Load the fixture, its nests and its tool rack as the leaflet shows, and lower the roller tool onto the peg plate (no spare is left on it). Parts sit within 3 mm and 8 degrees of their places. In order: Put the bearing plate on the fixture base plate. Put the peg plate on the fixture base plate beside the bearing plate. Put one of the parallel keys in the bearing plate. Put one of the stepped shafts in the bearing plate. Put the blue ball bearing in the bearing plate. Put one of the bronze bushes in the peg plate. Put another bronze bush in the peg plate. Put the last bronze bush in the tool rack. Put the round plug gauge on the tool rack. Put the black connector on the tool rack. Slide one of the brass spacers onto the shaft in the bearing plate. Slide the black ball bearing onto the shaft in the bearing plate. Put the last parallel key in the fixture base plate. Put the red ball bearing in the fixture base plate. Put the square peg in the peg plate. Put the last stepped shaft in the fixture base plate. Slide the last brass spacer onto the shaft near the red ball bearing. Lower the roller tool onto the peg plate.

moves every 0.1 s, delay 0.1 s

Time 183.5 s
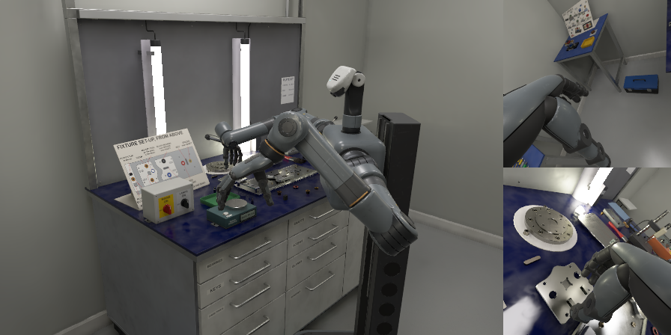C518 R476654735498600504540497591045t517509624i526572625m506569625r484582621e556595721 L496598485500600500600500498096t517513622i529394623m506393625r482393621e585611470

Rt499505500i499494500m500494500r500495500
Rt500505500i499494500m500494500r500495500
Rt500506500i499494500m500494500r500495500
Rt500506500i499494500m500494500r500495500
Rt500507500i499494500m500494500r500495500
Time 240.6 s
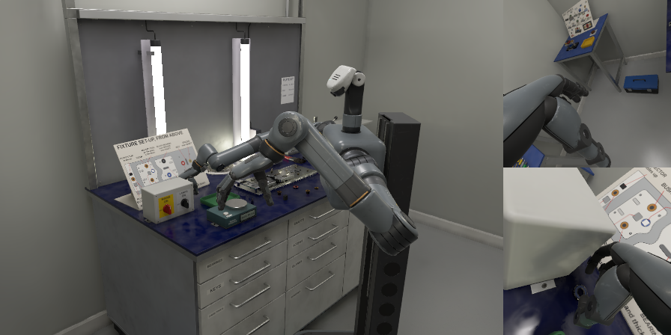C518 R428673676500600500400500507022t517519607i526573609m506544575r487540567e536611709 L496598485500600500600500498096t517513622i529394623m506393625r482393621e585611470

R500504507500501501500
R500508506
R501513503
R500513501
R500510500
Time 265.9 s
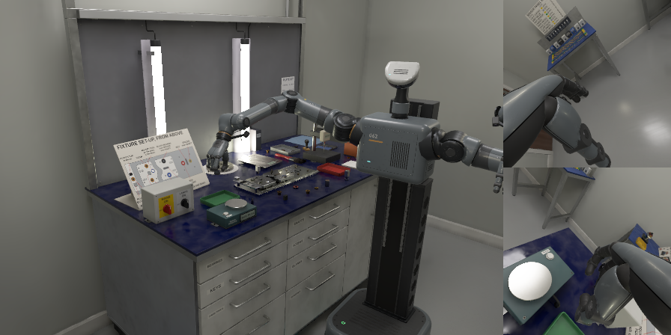C518 R468637657500600500447500415018t517523608i526570609m506544575r487540566e547575726 L676597516500600500567500575096t517513622i529394623m506393625r482393621e748611574

R501499501 B461503428
B460504424
R501499501500501500500 B459504423
L500500500 B460504425
B461503429
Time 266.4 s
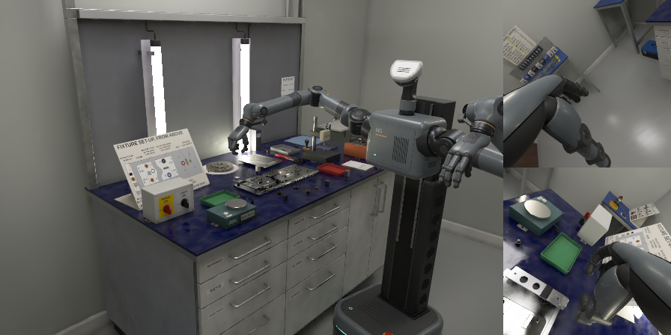C518 R490637726500600500425500434018t517523608i526570609m506544575r487540566e584575770 L649597532500600500585500553096t517513622i529394623m506393625r482393621e734611567

B464503433
B467503439
B471502446
B476502456
R499500498 B482501466
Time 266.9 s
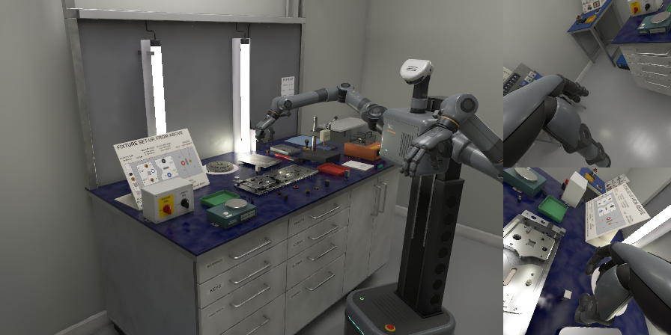C518 R522637777500600500411500454018t517523608i526570609m506544575r487540566e626575798 L631597551500600499595500531096t517513622i529394623m506393625r482393621e721611564

R498500497 L500501498 B487501476
B493501488
R498501498500499500500 L500501498
hold
hold
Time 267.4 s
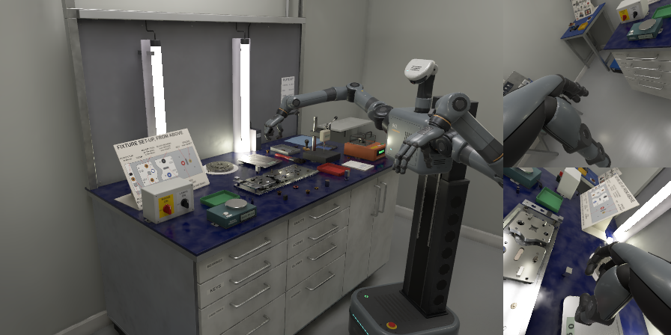C518 R532637787500600500409500458018t517523608i526570609m506544575r487540566e640575804 L628597555500600499597500526096t517513622i529394623m506393625r482393621e718611564

R500500500
hold
hold
hold
hold
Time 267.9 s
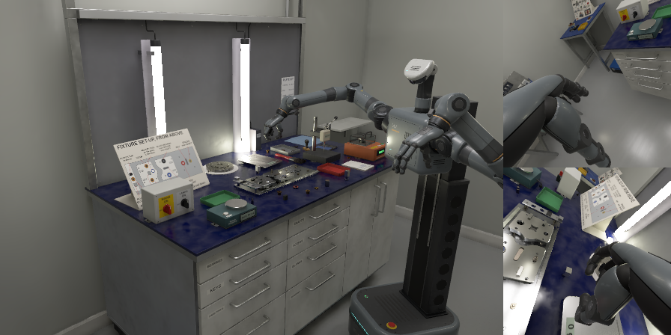C518 R532637787500600500409500458018t517523608i526570609m506544575r487540566e640575804 L628597555500600500597500525096t517513622i529394623m506393625r482393621e717611564

hold
hold
R495499506501502501500 B500500500
R488499512503504502500
R482501517504506503500
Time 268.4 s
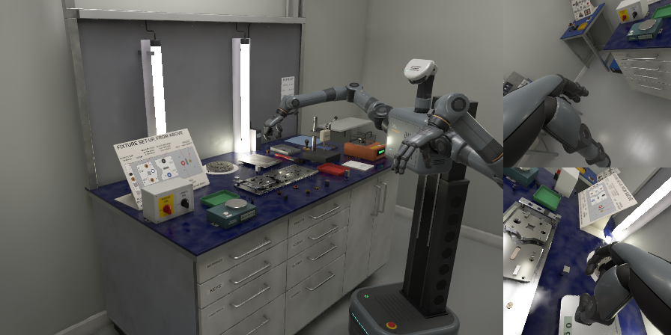C518 R530637789499600501408499460018t517523608i526570609m506544575r487540566e640576804 L628597555500600500597500525096t517513622i529394623m506393625r482393621e717611564

R479503521505507503500
R477505526506509504500
R476507530508510505500
R477509532509510505500
R479510532508510505500
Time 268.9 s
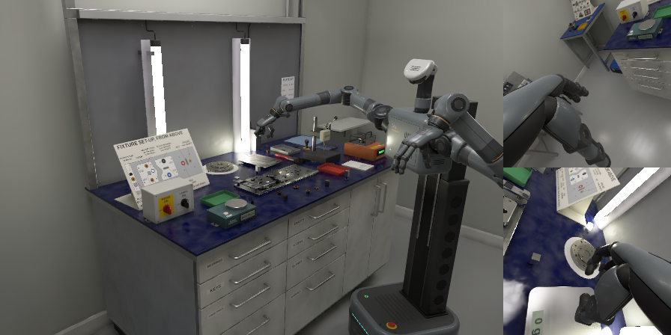C518 R518639803494599513403497474018t517523608i526570609m506544575r487540566e633579802 L628598555500600500597500525096t517513622i529394623m506393625r482393621e717611564

R482511532508511504500
R485511532509511504500
R488511532510511504500
R490512532509511503500
R493513532509511503500
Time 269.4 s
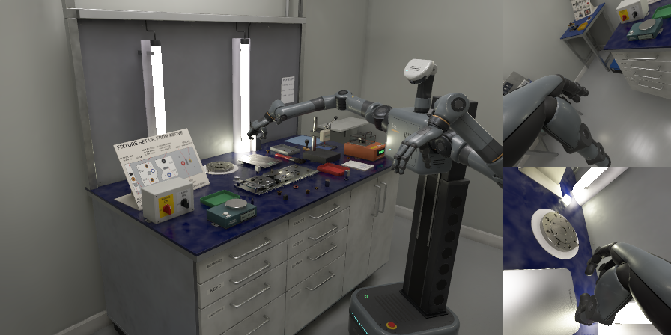C518 R510645820492595530400494493018t517523608i526570609m506544575r487540566e626585800 L628598555500600500597500525096t517513622i529394623m506393625r482393621e717611564

R496513532510510503500
R499514533510510502500
R502515533509511502500
R504515533509511502500
R506515532510510501500e495508496
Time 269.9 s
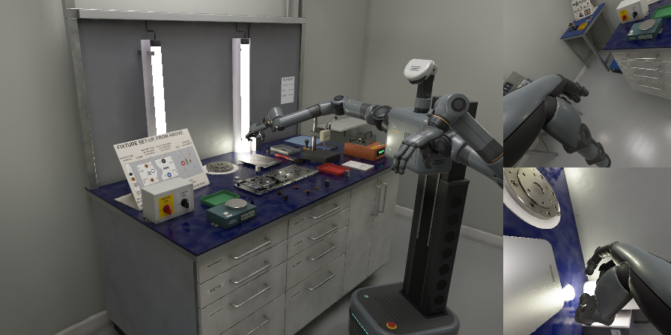C518 R510652838496589546401490511018t517523608i526570609m506544575r487540566e622592798 L628598555500600500597500525096t517513622i529394623m506393625r482393621e717611564

R510516533510510501500e497509498
R512515533509510501500
R516517533509511500500
R518517533509511500500
R521518533510510499500
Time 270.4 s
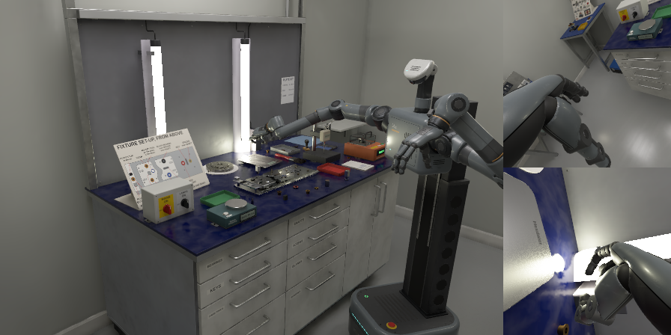C518 R516660856506580560405486527018t517523608i526570609m506544575r487540566e620598797 L628598555500600500597500525096t517513622i529394623m506393625r482393621e717611564

R523518532509510499500
R522516529508509499500
R520515524507508499500
R516514518505506499500
R511513512503504499500
